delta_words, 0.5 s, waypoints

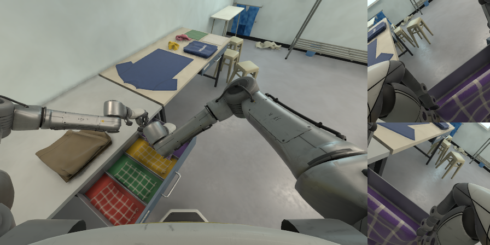R -89 657 408, -5 100 0, 45 2 89, 0, tips 17 39 135, 26 53 135, 6 58 136, -11 51 132. L -234 661 497, 3 100 -5, -60 -2 -80, 0, tips 17 -42 135, 25 -54 136, 7 -54 137, -11 -51 132. Base. Head 0 52. Camera 1552, 0 79 62, 100 0 0

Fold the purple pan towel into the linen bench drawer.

R right 21 down 16 away 33 tipaway 2 tipright 1t502521492i496488495m500492496r500501500 L right 21 down 15 away 35 tipaway 2 tipright 1t503478491i497513495m499509495r500499500 B500500500
